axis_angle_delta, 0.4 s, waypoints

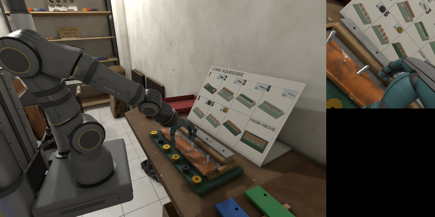R 380 -30 916, 7 1 -100, 98 18 7, 61, tips 13 3 104, 18 76 105, 3 78 105. Base. Camera 176 -522 1280, 24 88 -40, 96 -29 -5

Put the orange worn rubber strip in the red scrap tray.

position: 0.3 -0.2 -1.2; rotation: -0.01 -0.10 0.99 0.5; gripper: 5.7; thumb: 0.0 0.2 0.0; index: 0.0 -0.1 0.0; middle: 0.0 -0.4 0.0
base: 0.0 0.0 0.0
